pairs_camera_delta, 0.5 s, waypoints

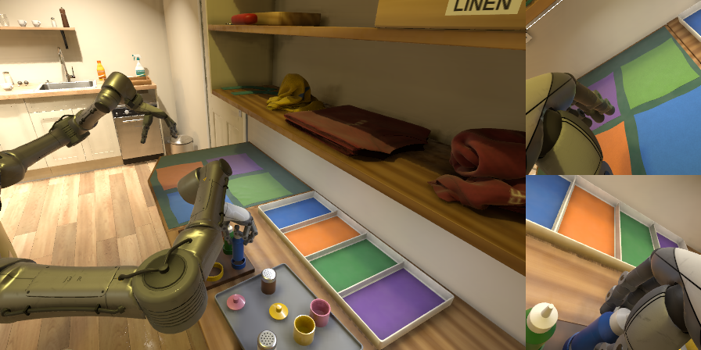R -75 198 883, -2 89 46, 99 -6 14, 28, tips 15 26 134, 26 70 136, 7 71 135, -11 47 60. L -406 -146 1128, -2 89 46, -78 27 -56, 104, tips 9 10 133, 25 -112 135, 7 -113 135, -11 -113 131. Base. Camera 699, 2 -89 -46

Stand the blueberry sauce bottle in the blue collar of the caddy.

R: position x=+2 y=+2 z=-1 grip=-15 thumb thumb_x=-2 thumb_y=+21 thumb_z=-6 index index_x=-2 index_y=-11 index_z=-3 middle middle_x=+0 middle_y=-9 middle_z=-3 ring ring_x=+0 ring_y=-1 ring_z=+0 | L: position x=+0 y=+0 z=+0 rotation rx=-0.1 ry=+0.0 rz=+0.0 | base forward=+0 left=+0 turn_left=+0.0
